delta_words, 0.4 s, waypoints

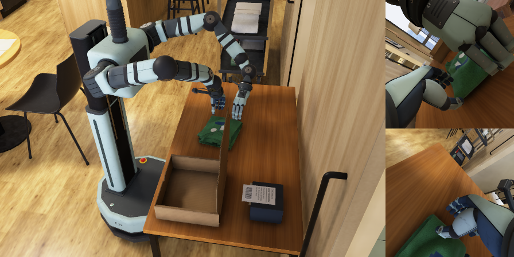R 68 1011 1315, -7 99 -16, 39 17 91, 42, tips 12 12 105, 17 66 105, 3 67 105, -11 67 102. L 162 1013 1275, -7 98 -16, 37 17 91, 42, tips 12 -12 104, 18 -66 105, 3 -67 105, -10 -67 102. Base. Camera 1869, -3 65 76, 100 4 0

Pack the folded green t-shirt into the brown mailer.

R left 4 down 38 near 11 tipnear 1 close 1t500500500i500500501m500500500r500500500 L left 5 down 38 near 6 tipaway 0t500499500m500500499r500499500 B500500500
